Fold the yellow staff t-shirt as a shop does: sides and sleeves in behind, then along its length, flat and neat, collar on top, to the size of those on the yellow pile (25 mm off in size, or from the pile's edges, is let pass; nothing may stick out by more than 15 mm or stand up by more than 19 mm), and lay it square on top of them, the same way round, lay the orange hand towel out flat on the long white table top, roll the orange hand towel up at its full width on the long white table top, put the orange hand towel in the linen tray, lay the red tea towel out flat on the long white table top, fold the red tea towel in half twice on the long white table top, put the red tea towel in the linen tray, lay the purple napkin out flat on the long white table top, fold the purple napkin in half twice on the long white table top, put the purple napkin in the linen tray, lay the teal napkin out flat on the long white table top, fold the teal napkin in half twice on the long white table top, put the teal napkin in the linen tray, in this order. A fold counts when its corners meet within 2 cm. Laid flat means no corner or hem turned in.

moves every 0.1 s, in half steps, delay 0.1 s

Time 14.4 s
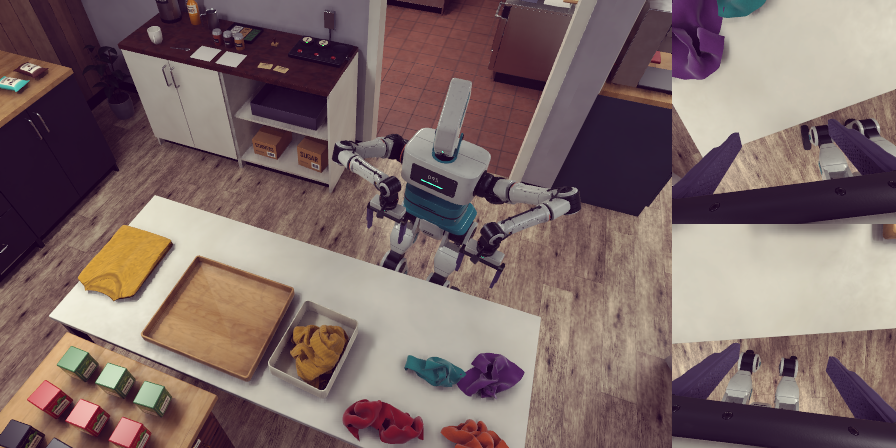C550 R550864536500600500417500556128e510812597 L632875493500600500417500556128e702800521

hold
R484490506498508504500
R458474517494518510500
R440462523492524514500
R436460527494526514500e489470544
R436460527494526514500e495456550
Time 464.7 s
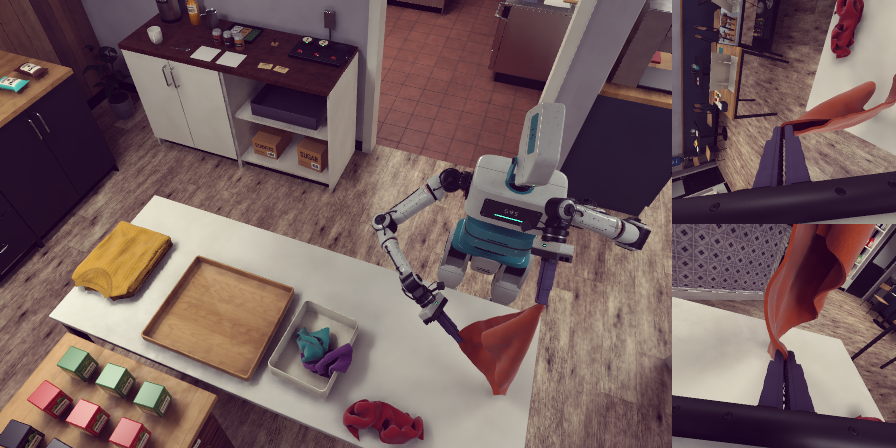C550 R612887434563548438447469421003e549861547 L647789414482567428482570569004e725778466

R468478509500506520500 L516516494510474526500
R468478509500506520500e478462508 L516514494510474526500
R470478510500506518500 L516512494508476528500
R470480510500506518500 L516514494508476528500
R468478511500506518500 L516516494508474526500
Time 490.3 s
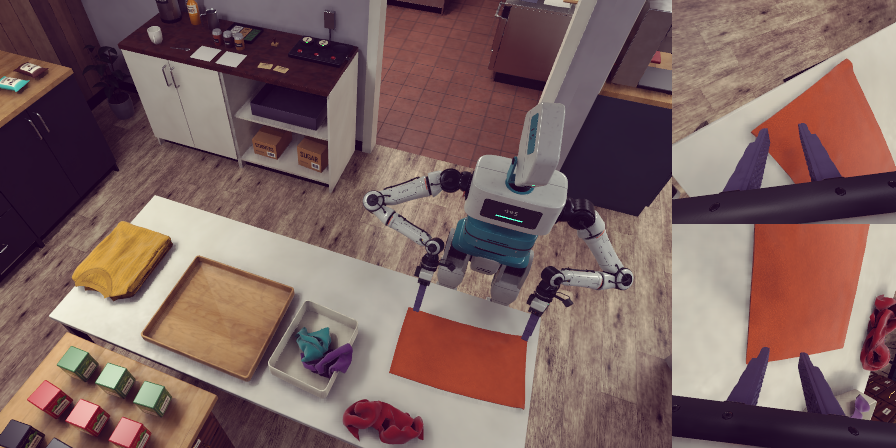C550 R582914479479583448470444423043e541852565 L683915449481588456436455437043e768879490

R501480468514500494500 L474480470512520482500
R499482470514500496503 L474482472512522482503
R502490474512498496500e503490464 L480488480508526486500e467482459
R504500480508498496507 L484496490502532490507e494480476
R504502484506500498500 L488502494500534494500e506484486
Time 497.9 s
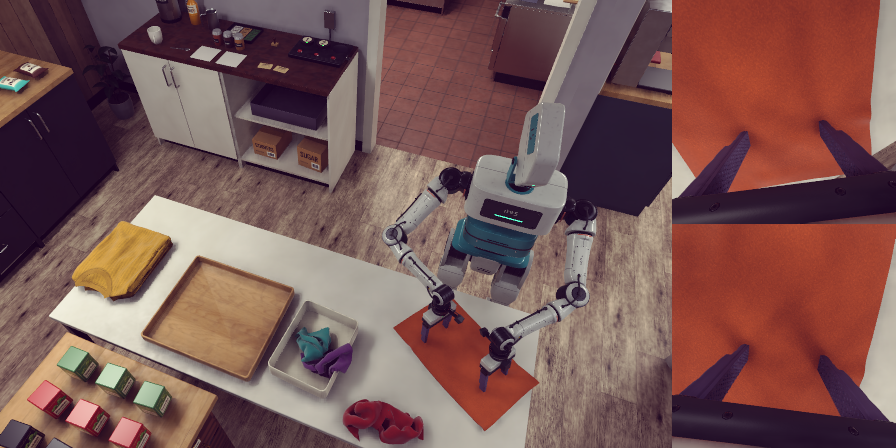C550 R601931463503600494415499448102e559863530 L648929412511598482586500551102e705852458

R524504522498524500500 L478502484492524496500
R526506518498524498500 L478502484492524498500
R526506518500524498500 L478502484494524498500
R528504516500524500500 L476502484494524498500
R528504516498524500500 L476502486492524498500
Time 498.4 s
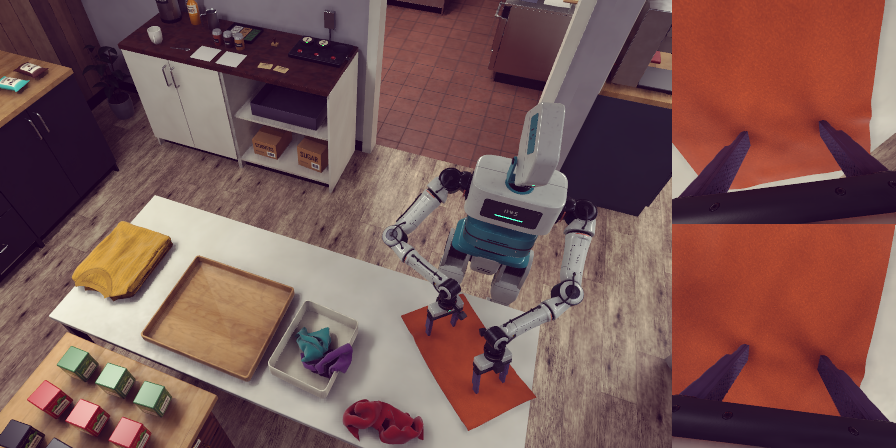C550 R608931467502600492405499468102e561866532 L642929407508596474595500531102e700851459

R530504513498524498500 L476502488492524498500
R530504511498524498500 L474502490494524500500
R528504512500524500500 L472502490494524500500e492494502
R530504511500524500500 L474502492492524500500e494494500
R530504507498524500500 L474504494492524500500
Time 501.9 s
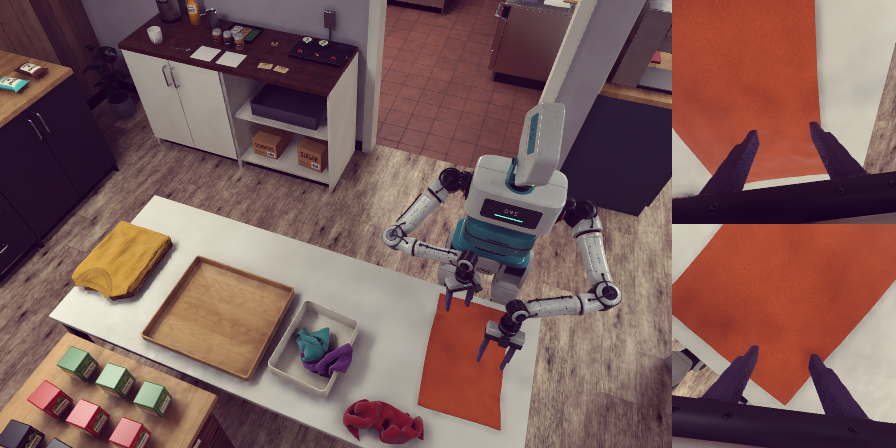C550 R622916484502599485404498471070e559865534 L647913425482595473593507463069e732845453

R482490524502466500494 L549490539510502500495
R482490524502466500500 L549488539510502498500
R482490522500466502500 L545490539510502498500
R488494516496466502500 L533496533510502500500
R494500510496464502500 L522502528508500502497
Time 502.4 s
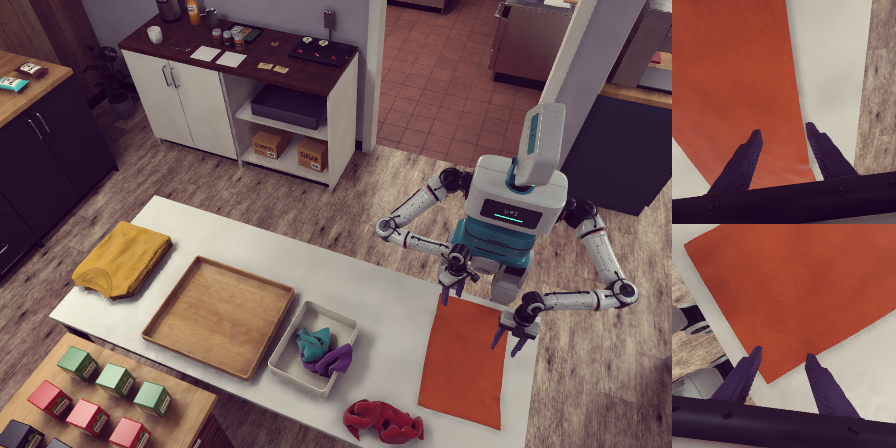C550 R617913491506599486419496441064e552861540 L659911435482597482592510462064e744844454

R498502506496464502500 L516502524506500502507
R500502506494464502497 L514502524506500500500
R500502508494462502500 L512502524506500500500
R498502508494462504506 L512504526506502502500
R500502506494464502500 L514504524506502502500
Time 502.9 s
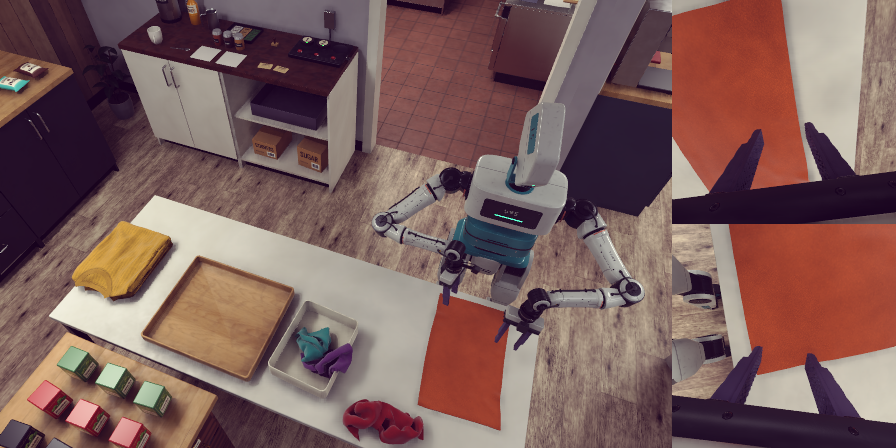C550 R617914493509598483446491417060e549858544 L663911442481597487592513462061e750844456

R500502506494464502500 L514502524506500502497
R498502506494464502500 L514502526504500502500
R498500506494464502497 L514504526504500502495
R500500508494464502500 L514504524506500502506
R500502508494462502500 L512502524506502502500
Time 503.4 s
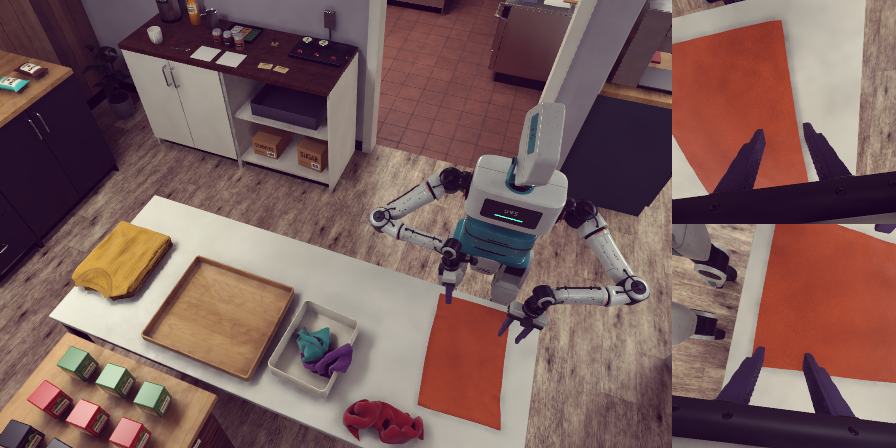C550 R617914494513597481478485404057e546856548 L667912448479597492591517463056e755845458

R498502508494462502500e488482512 L512502526506502502500
R500500506494464502500 L514502526506500502500e516494506
R500502508494464502500 L514502526506500502500
R500502508494464502497 L514502524506500502497
R500502508494464502507 L514502524506500502507
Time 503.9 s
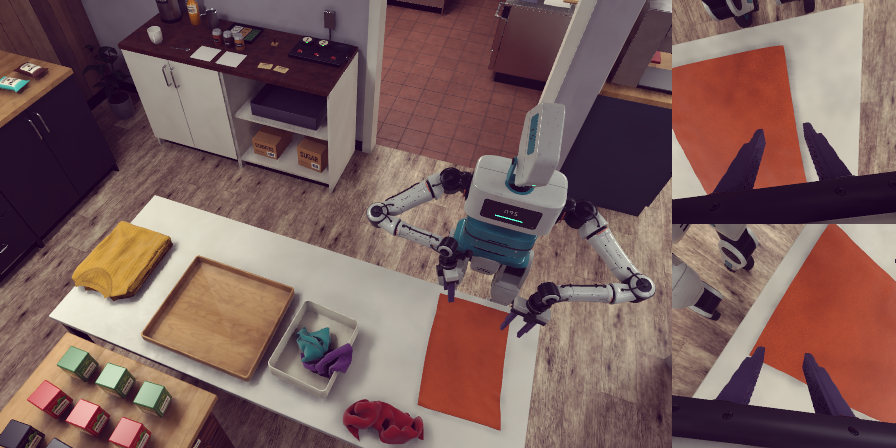C550 R617915496517597481513479403057e543852552 L671913455477597497591521463056e760844460

R500502508494462502505 L514502524506502500500
R500502508494462502500 L514502526506502500500
R500502508494464502500 L514502526506500502497
R500502508494464502500 L514502524504500502500
R498500508494464502500 L512502524504502502496
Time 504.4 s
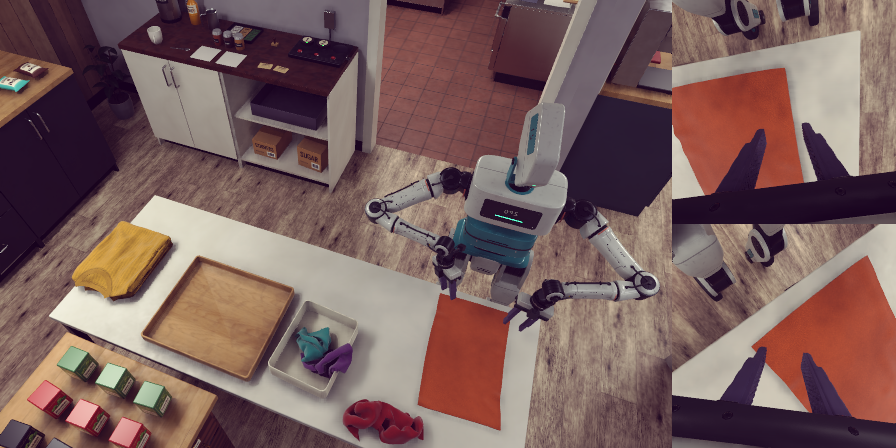C550 R617915498522596483547474415052e542850555 L675913462475597502590524463053e765844463

R498500508496464502500 L512502526506500502506
R500502508496462502497 L514502526506500502500
R500502508494462502507 L514502524506500502500
R498502508492464502500 L514502526506502502500
R498502508494464502500 L514502526506502502500
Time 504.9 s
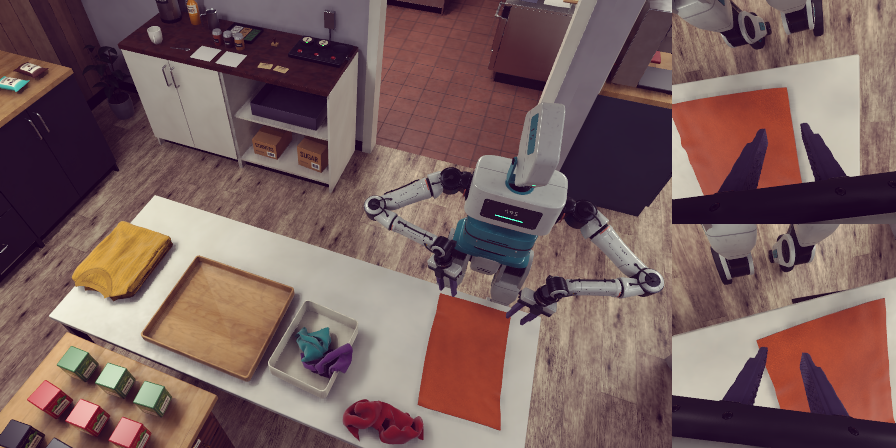C550 R616916500525596486573471439049e541848557 L678914469473596507589527464049e770844466

R500502510494464502500 L514502526506500502497
R500502510494464502500 L514502524506500502507
R498500508494466502503 L512500524
R498500504498478502500 L508500514502500500500
R500500502500492500494 L504502504502500500500
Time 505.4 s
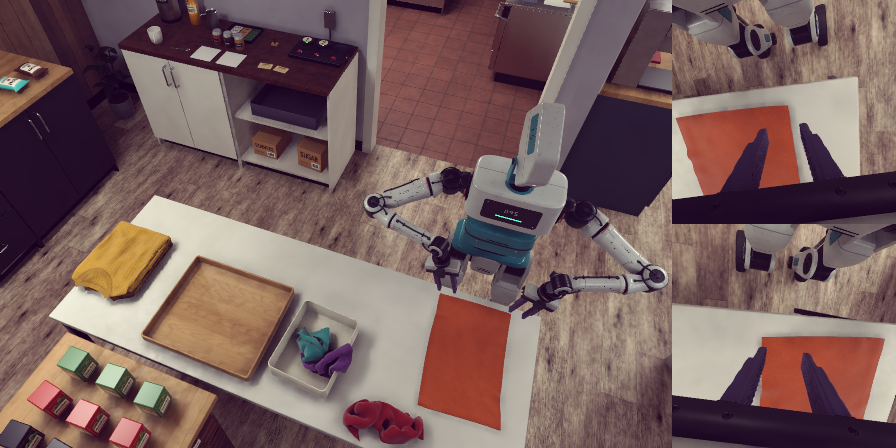C550 R616916503527596489589471465052e540847558 L682914475472595511589530465046e774843469

hold
L500500500
R500500500500500500504
hold
hold
R496516500502500508500 L494516508498500492500
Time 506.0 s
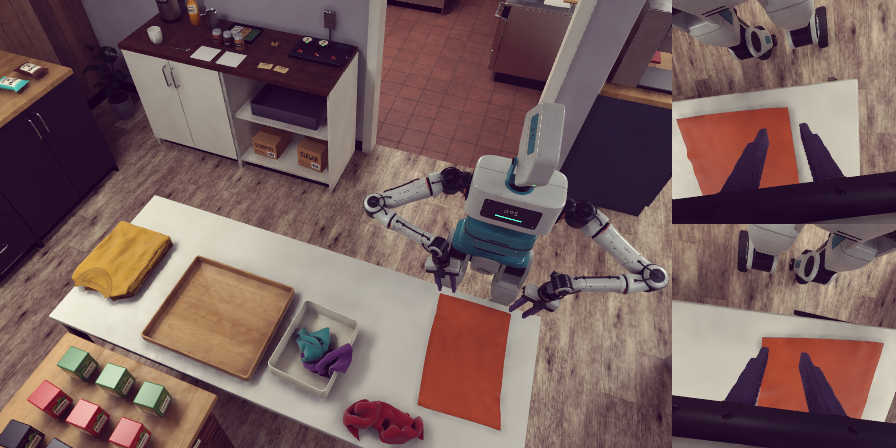C550 R616916503528596490589470466046e540847558 L682914475472595511589530465046e774843469

R494532500506498516500 L488534514494498484500
R494538500506496520500 L486540516494496482500
R494538502506496520500 L488538516494496482500
R494538502506496518500 L488536518492496480500
R494536502506496518500 L488534518492496482500
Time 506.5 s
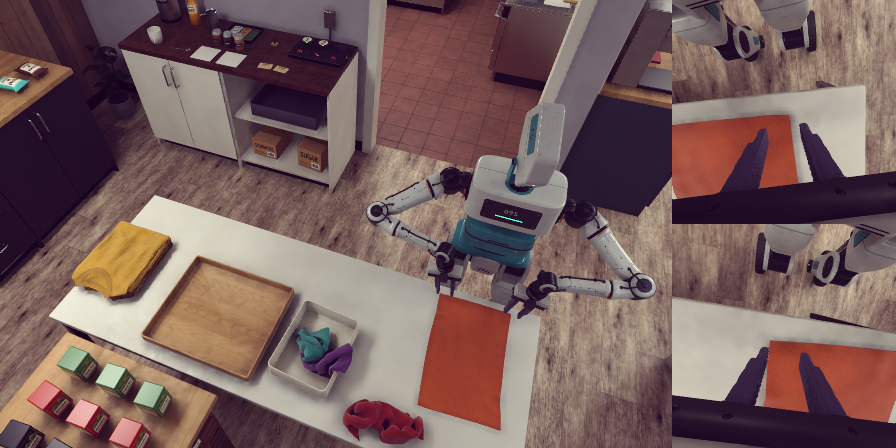C550 R615925503513599495593486467046e545852548 L679923479486599506593515466046e759852462

R496528502504498514500 L492528510496498488500
R500518500502500508500 L500520504498500492500
R500514500502500504500 L502514500498500496500
R500514498 L500512500498500496500
R500508500500500502500 L500508500
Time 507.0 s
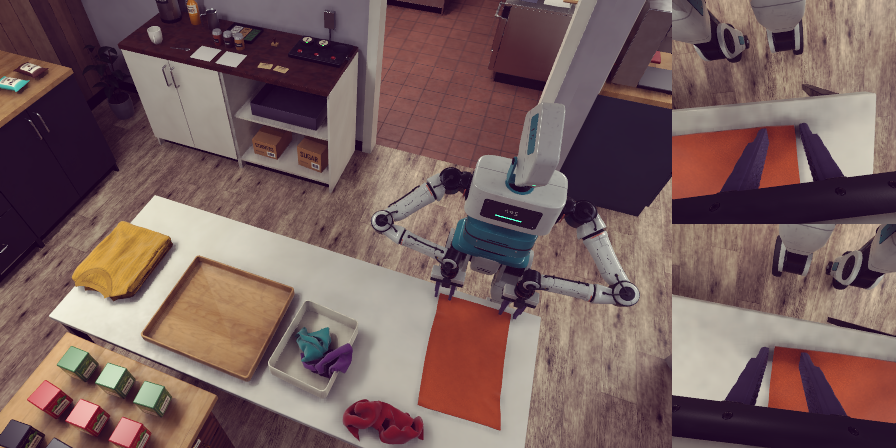C550 R614931503504600499595496468046e548855543 L678929481495600502594505467046e752856461

R500504500500500502492 L498504500500500500491
R504504498500500500500 L496502502502500502500
R508502498500500498483 L492500502502500504482
R510504498500500496500 L492500504
R510502498500500496474 L492502504500500502490
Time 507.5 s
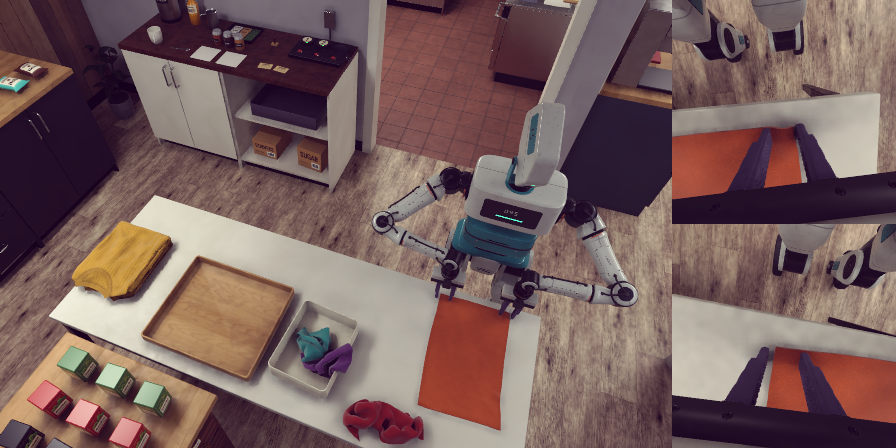C550 R615931502505600498595495468038e548856542 L677930481494600502594506467028e752856461

R508502498500500496500 L490502504502500504500
R506504498500502496490 L492500502502500504490
R508504496498502496500 L492500502
R506504498498500498494 L494502502500500502495
R506504498500500498495 L494502502
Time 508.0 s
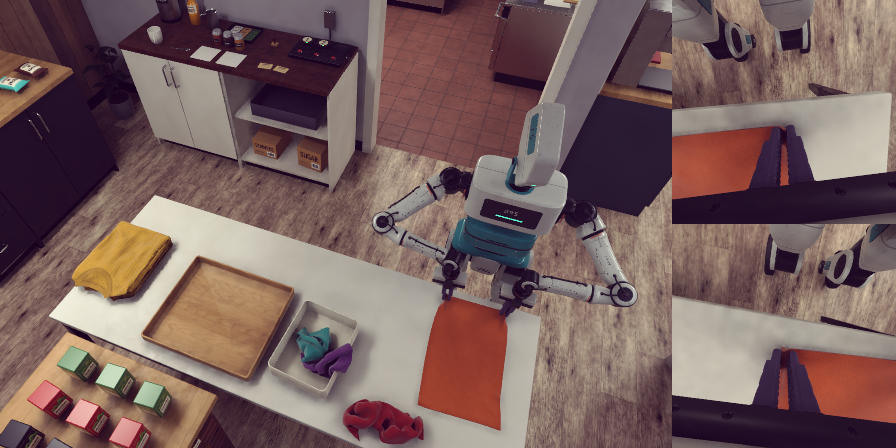C550 R618931501509600497594490468005e548856543 L674930482491600504594510467005e751857461

R504506498 L496502502502500502500
R502506500500500498500
R502504500 L498502500
R502506500500500500490
hold
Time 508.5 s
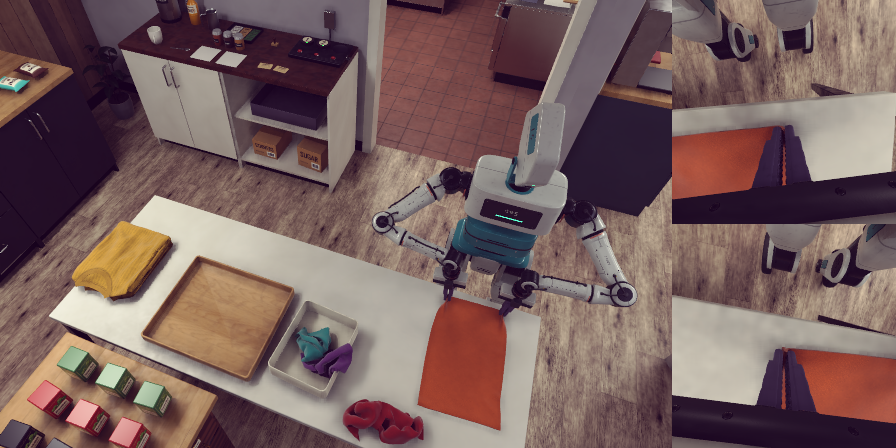C550 R619931501510599496594489468005e549857543 L673930483490599504594511467005e751857461

hold
hold
hold
hold
R500498498498500488500 L496496496504500512500
R498492494494500476500 L494488494508500524500
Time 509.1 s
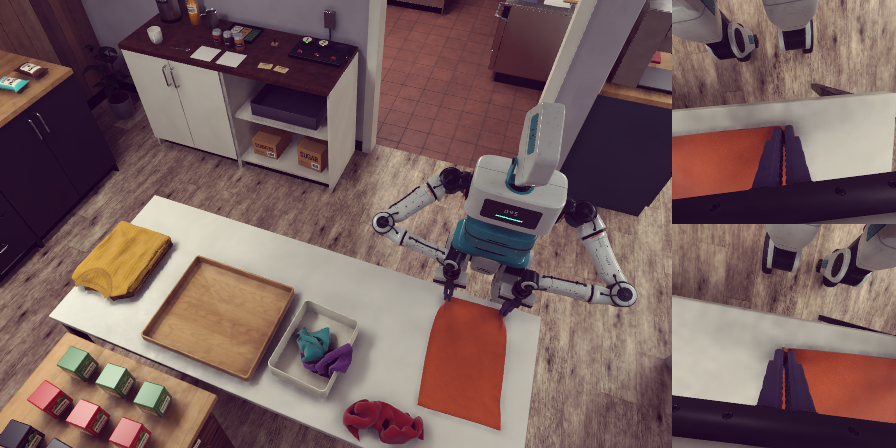C550 R619931501511599496594489468005e548856544 L673930483489599505594512467005e754857462

R498486492490500470500 L496484492508500530500
R498480492490500470500 L496482494508500530500
R498480492490500472500 L496482492510500528500
R498482490492500472500 L496482492510498528500
R498482488493502470500 L494480490512496530500
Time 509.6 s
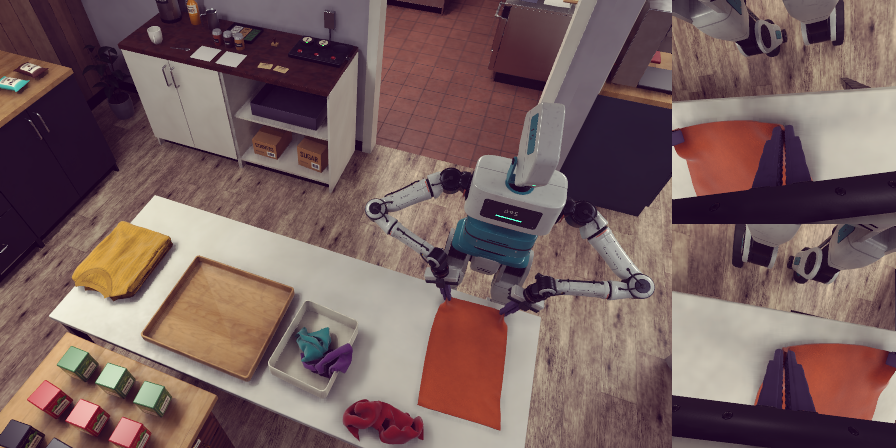C550 R618927499536593488588462470005e541851560 L672926481464592513587538470005e771851470

R496478486493506466500 L494478486514494530500
R494476484493508464500 L492476482516494530500
R494476482493508464500e495482534 L492474482517494532500
R494474482493506466500 L494474482517492532500
R494474482493506466500 L496476482517492532500
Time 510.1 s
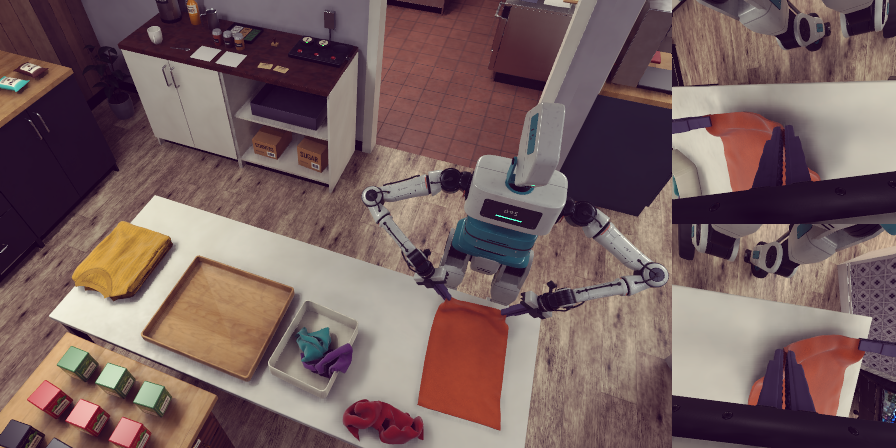C550 R617921495562576480569435469005e539846571 L671919476439576523574565482005e782846478

R494474482495508466500 L496476482516492530500
R492474482495508466500 L494474482518492530500
R494476484501508466500 L494476484522492526500
R496478486509508466500 L492478486528492522500
R498480484513508466500e512536498 L490480488530492519500
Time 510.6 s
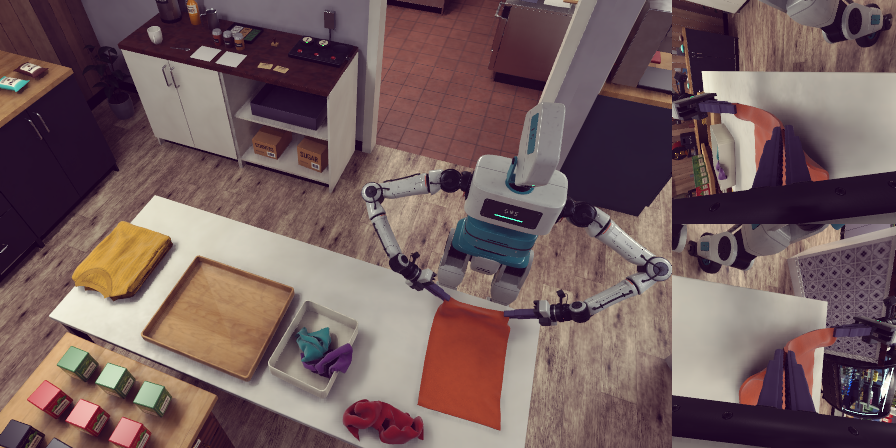C550 R615914490581553473543417465005e540849574 L669913472420552529555584502005e785848482

R498482484513508466500e518546502 L492480488530492519500e494534512
R498482488513508466500e520548504 L494480486530492519500e492544518
R496480486513510466500e522546504 L494482486530492517500e490546520
R496482486513510466500e524548504 L494482486532490517500e488548520
R494482486513508468500e526550502 L494480484532490517500e486550522
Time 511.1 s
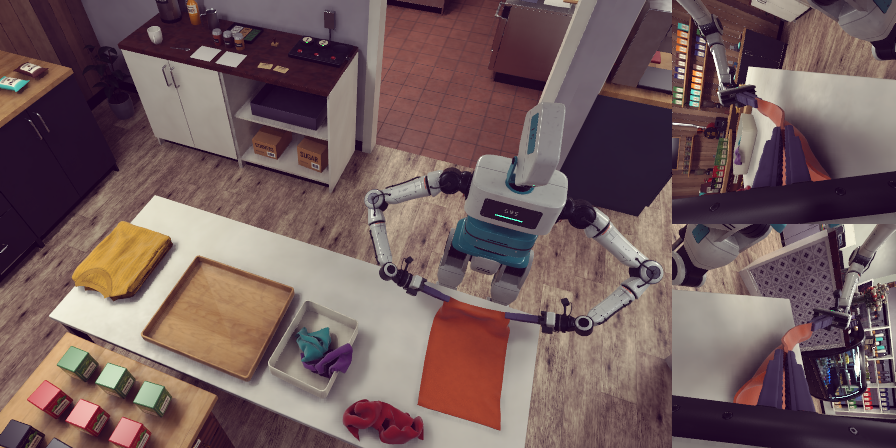C550 R614908486592528471512413452005e546862575 L667908468410528534539587530005e782860486

R494480484513508468500e530550501 L494480484530492519500e482552524
R494482484515508468500e532548501 L496482486530492517500e480548526
R496490490524508476500e526538504 L496490490532492505500e486536522
R498496496532506483500e518526506 L498498496536494493500e492524518
R500498500534504487500e516518504 L498500498536496489500e492518514
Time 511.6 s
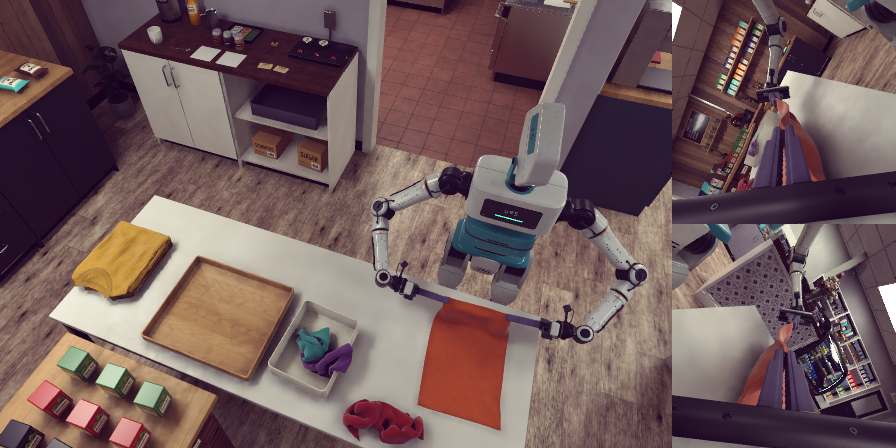C550 R612904483594509467485423437005e553873576 L666904465406508532526577559005e779871492

R500500500536502487500e510510502 L500500500536498487500e492518514
R500500498536502487500 L500500500536498487500e492518514
R500502498536504489500 L500500500536496487500e496510508
R500502498536504489500 L498500498536496487500e500500498
R500500498536504487500 L498500498536498487500e502494492
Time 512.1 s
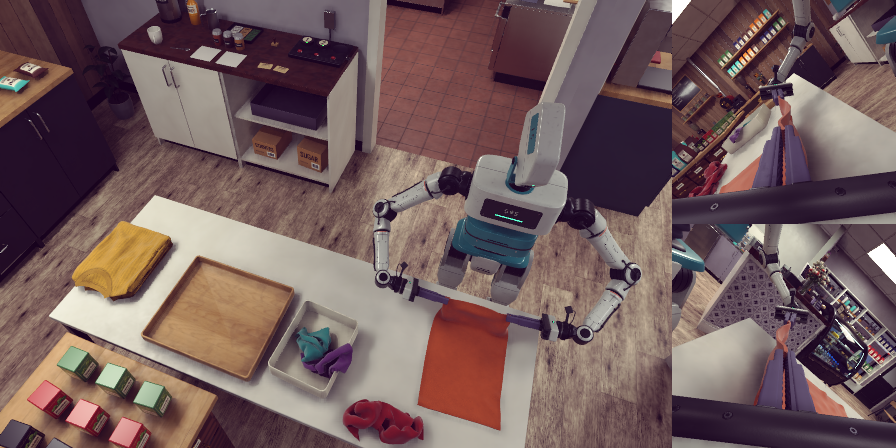C550 R612904483594509467476451416005e553873575 L666904465406508532532549581005e777874495

R500500498536504487500 L500500498536498487500e502492490
R498500500536504487500 L500500500536496489500e502490492
R500500500536502487500 L500500498536496489500e502492492
R500500498536502489500 L500500498536496487500e502494494
R500500498536504489500 L500500498536498487500e500502502
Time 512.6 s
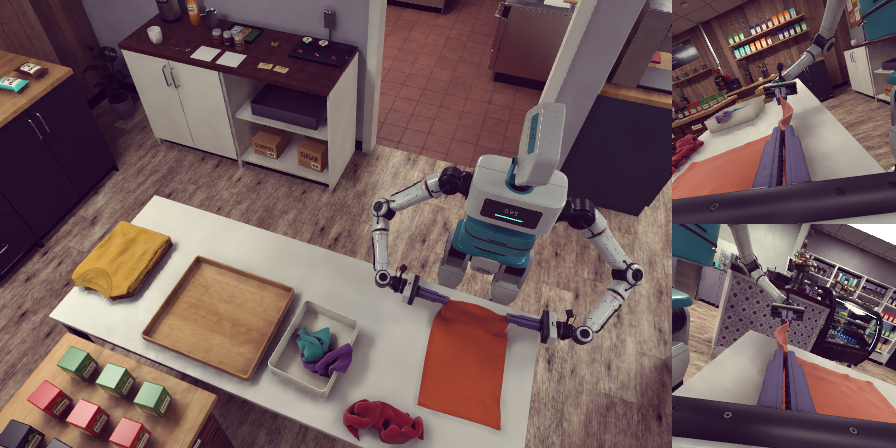C550 R612904482594508467469485406005e551871574 L666904465405508532533515593005e778871493

R500500500536504487500 L500500500534498487500e498504502
R500500500536504487500 L500500500536496487500
R498500498536504487500e504506500 L500500498536496487500
R498500498536502487500e506508500 L500500498536498489500e496504500
R500500500536502487500 L500500498536498489500e496508504
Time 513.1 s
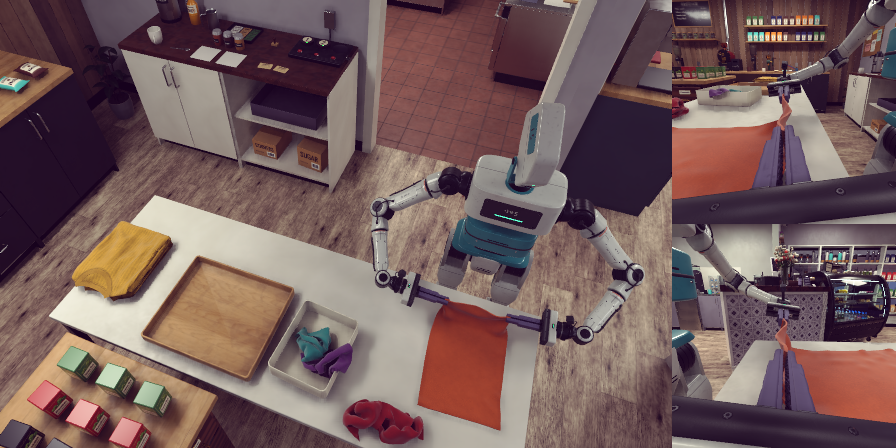C550 R612904482594509467466521408005e551871574 L666903465406509532529479593005e777872493

R500500500536504487500 L498500500536496487500
R500500500536504489500 L498500500536496487500
R500500498534502489500e504504500 L500500498536498487500
R500500498536502487500 L500500498536498487500e496504502
R500500500536504487500 L500500498536496487500
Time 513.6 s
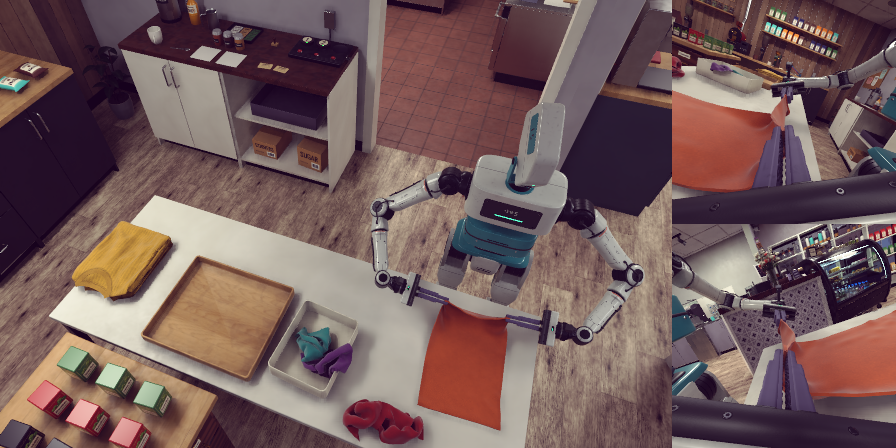C550 R612904482594509467468554422005e551871573 L666903464406509532522445581005e777872492

R500500500536504487500 L500500500536496489500
R500500498536504487500e504506500 L500500498534496489500
R498500498536504487500e506508500 L500500498536498487500e498504502
R500500500536502487500 L500500500536498487500
R500500500536502487500 L500500500536496487500
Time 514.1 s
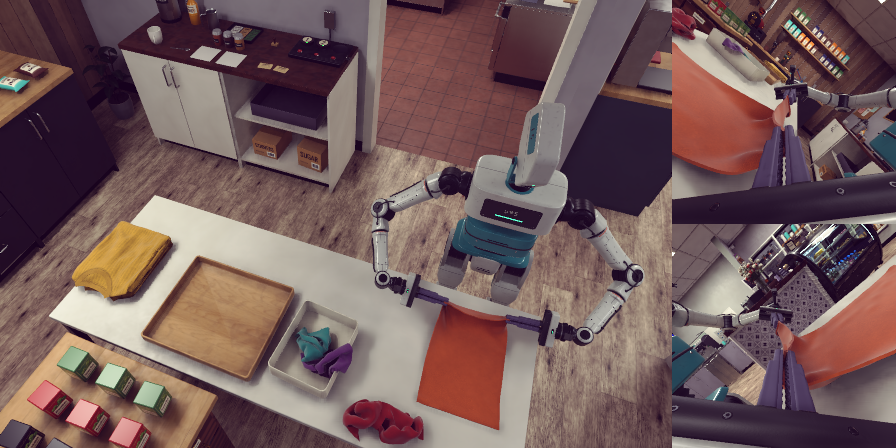C550 R612904481594509467474580447005e551871573 L665903464406509532512419558005e777872492

R500500498536504487500 L500500498536496487500
R500500498534504489500e502504502 L500500500534498489500e496506502
R500500500520502494500e506508502 L500500500520498494500e496512506
hold
hold
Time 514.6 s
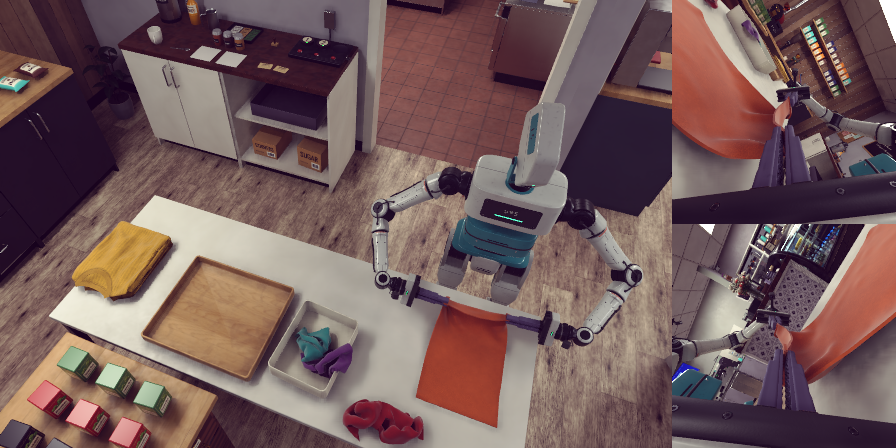C550 R612904481594509467480593470005e552872573 L665903463406509532503407535005e777873493

hold
hold
R500500498516502496500 L498500498516498496500
R500500498530502490500 L498500498530498490500
R498500498534502487500 L500500498534498487500
R500500498534504487500 L500502498534496489500
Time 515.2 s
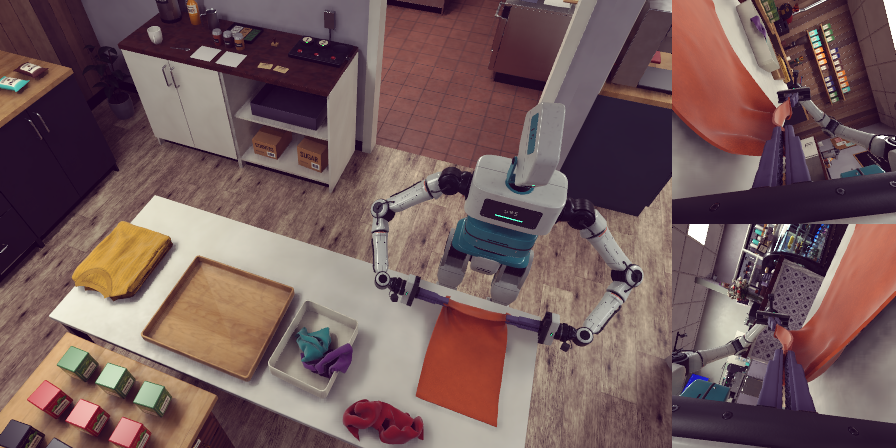C550 R612904481594509467486598487005e551871573 L665902463406509532497402519005e777872492

R500500498534504489500e504504502 L500502498534496489500e496506504
R500500498534502489500 L500500498534498489500
R500500498534502487500 L498500498534498487500
R498502498536504487500 L498500498534496487500
R498500498534504489500 L500500498534496489500
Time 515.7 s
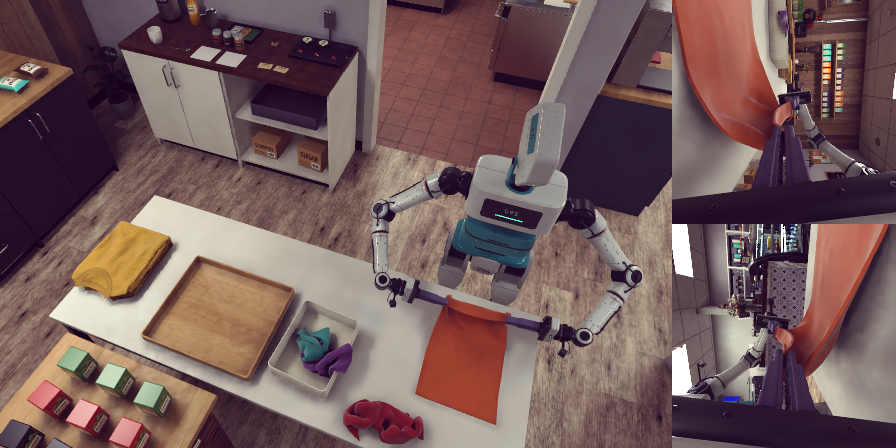C550 R612904480594509467497598520005e551871572 L665903462406509532486402486005e777872491

R500500500534504489500e504506502 L500500498534496489500e496508504
R500500498534504489500 L498502498534498489500
R500500498534502487500 L498500500536498489500
R498500498534502487500 L498500498534496487500
R500500498534504487500 L500500498534496487500
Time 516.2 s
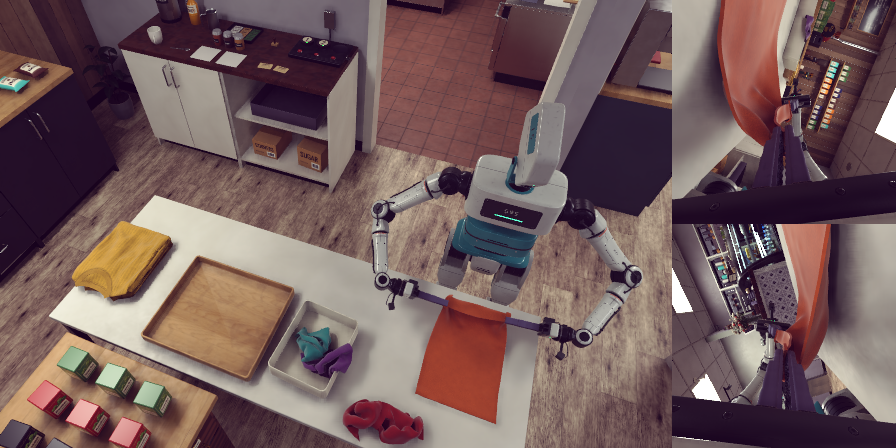C550 R612904480594509468509586550005e551871571 L664903461406509532476414455005e776872491

R500500498534504489500e504506502 L500502500534498489500e496506502
R500500498534502489500 L500502498534498489500e496508502
R500502500534502487500 L498500498534496489500e498500498
R498500498534504487500 L498500498534496487500e498500500
R498500498534504489500e500500500 L500500498534498487500e496506502
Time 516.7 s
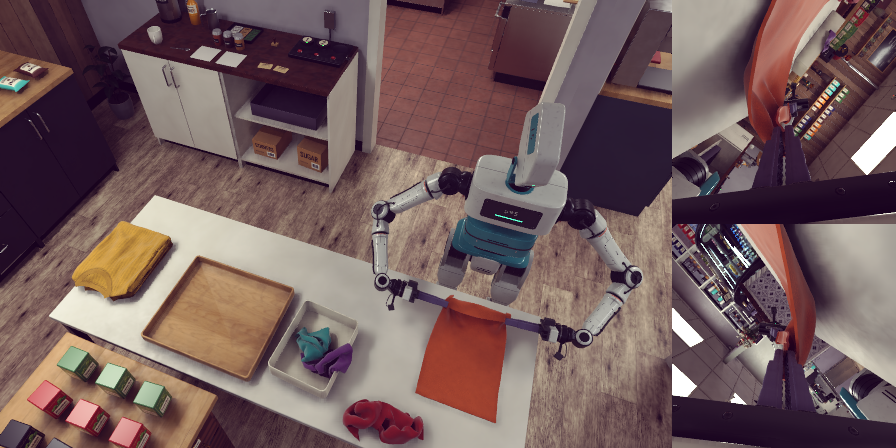C550 R611904479594509468519565574005e551871571 L664903460406509532470436430005e776872491

R498502498534504489500e504508502 L500500498534498489500
R500502498534504487500 L498500498534496489500
R500500498534504487500 L498500498534496489500
R500500498534502489500 L500500500534498489500
R500500498536502489500e500500496 L500500498534498487500e496504502
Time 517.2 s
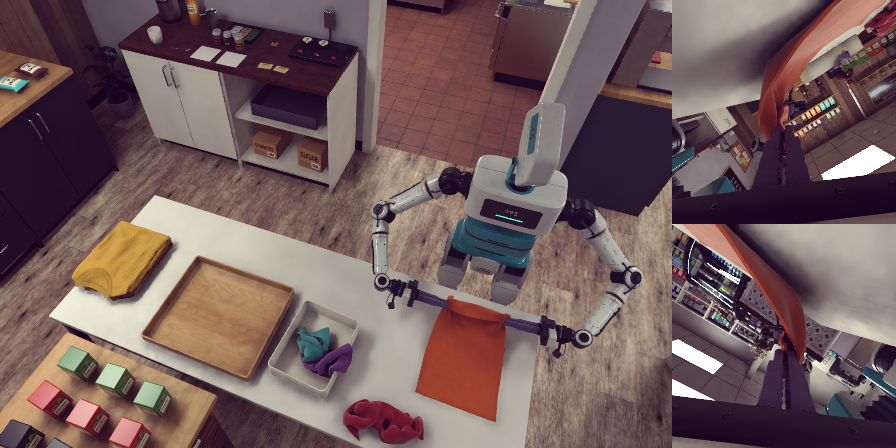C550 R611904478594509468527535590005e551871571 L664903460406508533466465412005e775872490

R500500498536504487500e506506500 L498502498534496487500
R500500498534504487500e504504500 L498502498534496489500
R500502498534504489500 L500500496534496489500
R500500496534502489500 L500500498534498487500e500500498
R500500498534502487500 L500500500534498487500e498506502
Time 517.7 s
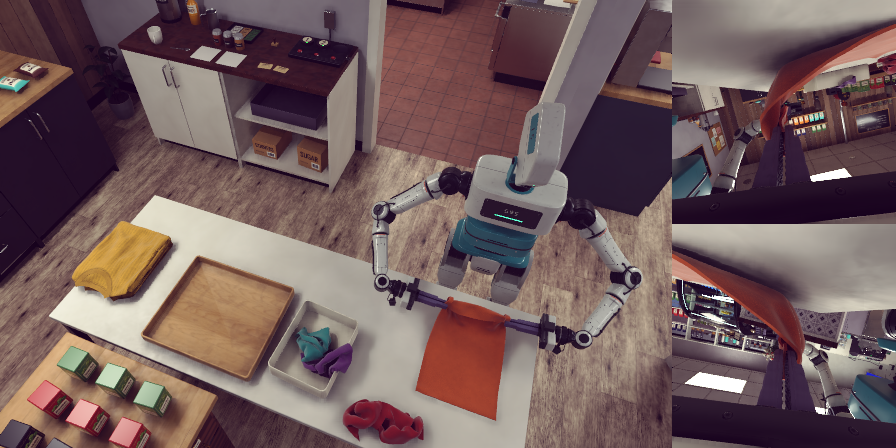C550 R611904478594510468532501595005e551871570 L663904459406509533467499406005e775872490

R498500498534504487500e504506500 L498500500534496489500
R498500498534504489500e506506502 L498500498534496489500
R500500498534504489500e500500498 L500500498534496489500e496502500
R500500498534504487500 L500502498536498489500e496508504
R500500498534504487500 L498502498536498489500e498504500
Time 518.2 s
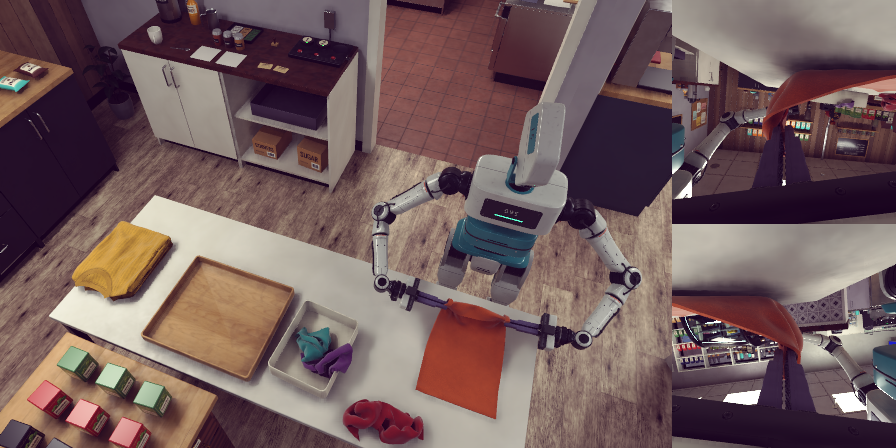C550 R611905477594509468533467588005e552872569 L663905459406508533471533410005e774873490

R500500498534502489500e504506500 L498500498534496487500e500496496
R500502498534502489500 L500500498534496487500
R500502498534504487500 L500500498534498489500e498500498
R498500498534504487500 L500500498534498489500e496506502
R498500498534504489500 L498500498534496487500e498502502
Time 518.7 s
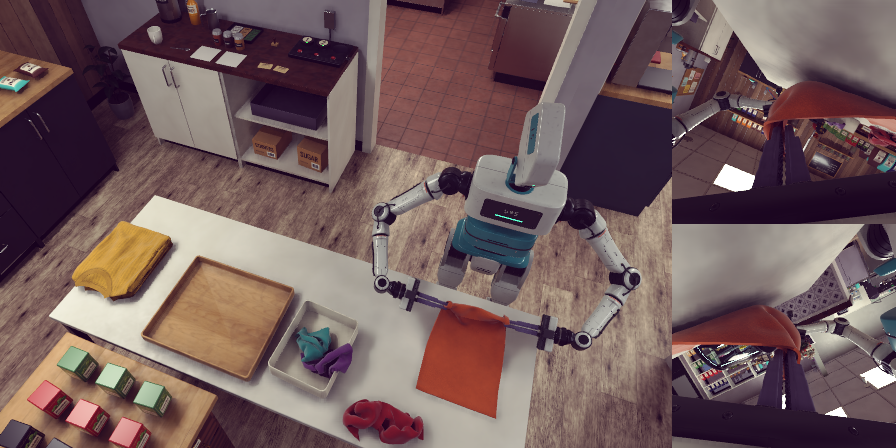C550 R611905476594509468530437572005e552872569 L663905458406508533479563425005e774873489

R500500498534504489500e500500498 L498500498534496487500
R500502498534502487500e506508500 L500502498534498489500
R500502498534502487500e502504498 L500502498534498489500
R500500498534504489500e498496498 L498500498534496487500e498504504
R500498498534504489500 L498500498534496487500
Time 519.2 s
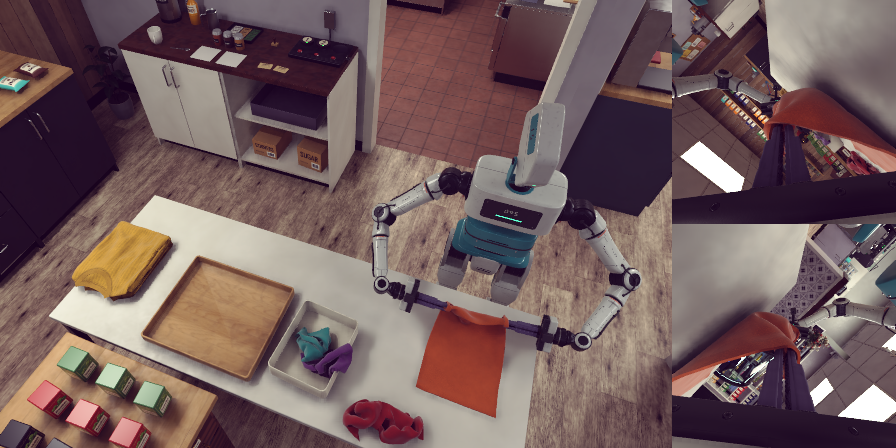C550 R611905476594509468524415547005e552872568 L662905458406508533490585449005e773873489

R500500500534504487500 L500500498534496489500
R498502498534504487500 L500502496534498489500
R498502498534502489500 L500500498534498489500
R500500498532502489500 L498500500532496489500
R500500498520502494500 L498500500520498492500
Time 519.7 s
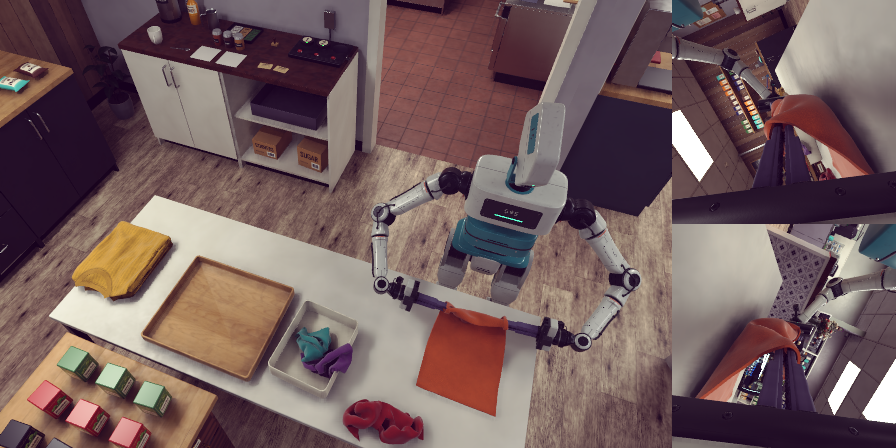C550 R610905475594509468515403517005e551871567 L662906458406508532501598479005e773872488

hold
hold
hold
hold
R504510510502500504500 L504510510498500496500
R508518520504500510500 L508520518496500490500
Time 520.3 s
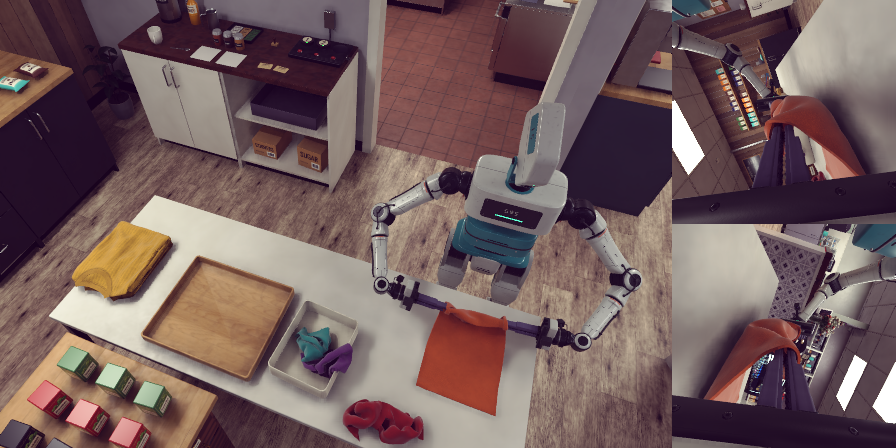C550 R611906476594510468515402514005e551870568 L662907458406510533503598481005e774871487

R508520526506500512500 L510524522496500486500
R506522524506500514500 L510522524496500486500
R506524524504500514500 L510522524496500486500
R508522524504500514500 L510522522496500486500
R508522522506500514500 L508522520498500486500
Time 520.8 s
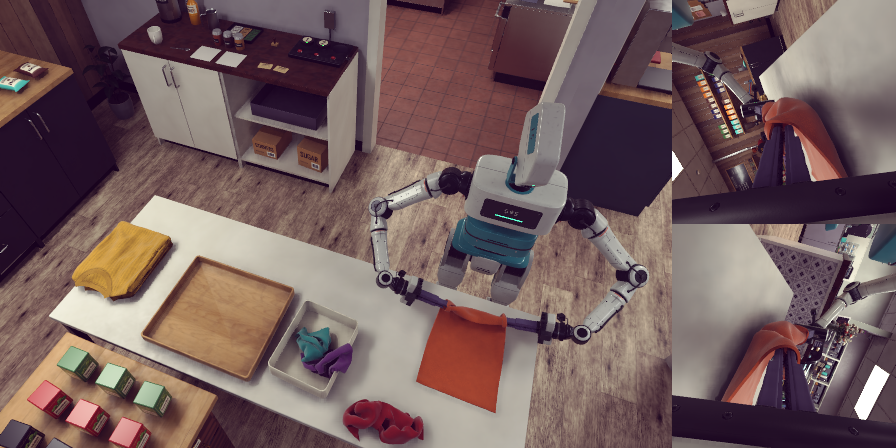C550 R613912483592523468528404509005e548866573 L665913465408523532516596476005e779867489

R506526520508500514500 L508524520498500484500
R504526520508502514500 L508524520498500482500
R506524520508502516500 L510524520498498482500
R506526522508500516500 L510524520498498484500
R504524520508500516500 L510526518498500484500
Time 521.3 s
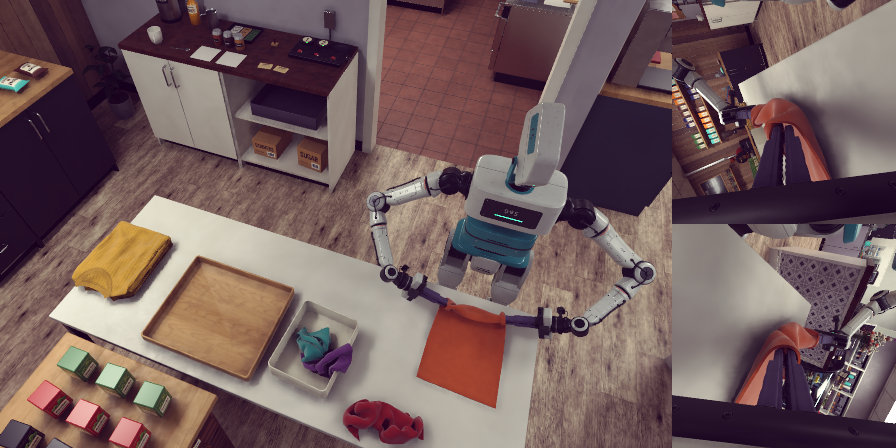C550 R615919488587538470541409502005e546862577 L668919470412537530530592475005e783862489

R502520514506500514500 L506522514496500484500
R502516510506500514500 L504518510496500484500
R504516510506500514500 L504514508496500486500e502480486
R502516508504500514500 L504514508496502488500e502472478
R502514508504500512500e492484496 L500514510496502488500e495460464
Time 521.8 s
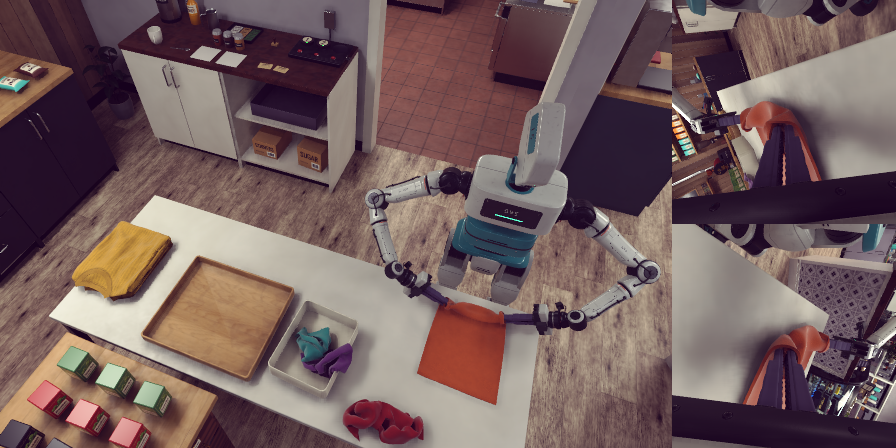C550 R616925491582551472552415497005e544859577 L669924473418550529542586471004e783857486

R500512508504500512500e490482494 L504514508496500488500e493452458
R500508506502500508500e494488496 Le498464474
L506504502500500496500
L502502502
hold
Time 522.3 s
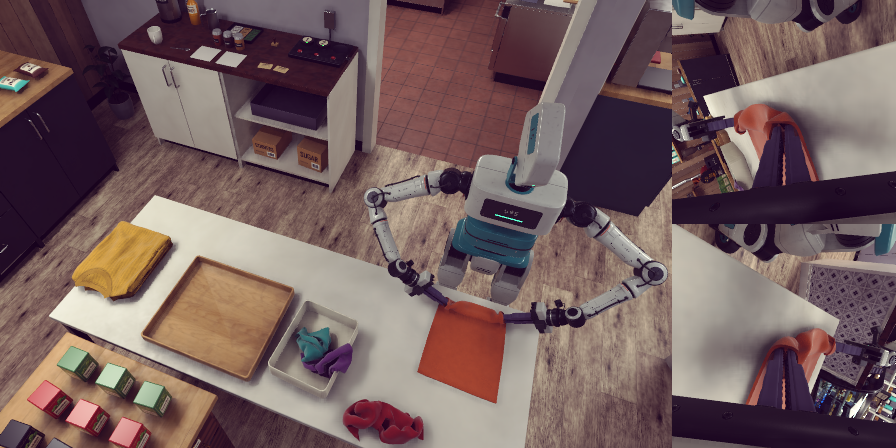C550 R616926493579556473557418496005e543856576 L670926474421555528547583469004e782850480

hold
R498500500498498502500
R494500502494496502509
hold
R498500500500500500515
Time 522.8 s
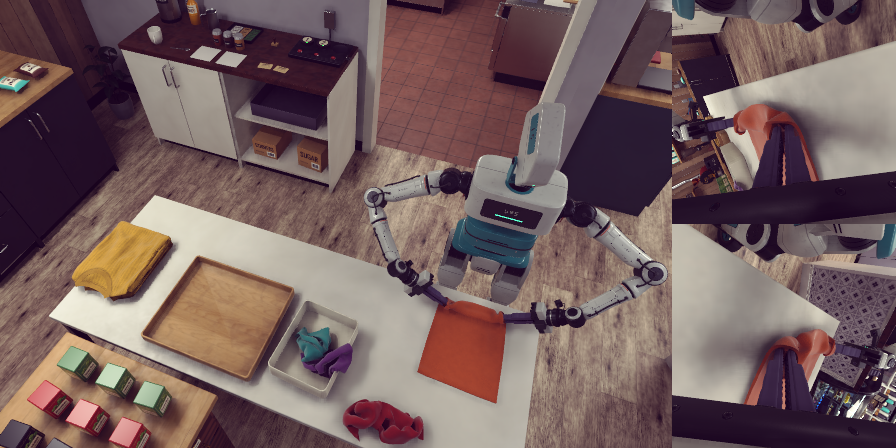C550 R615926493579555473557418499005e543856577 L670926474421555528547583469004e782850480

R498500500500500502504
hold
R498500500500500500500
R500500500
hold
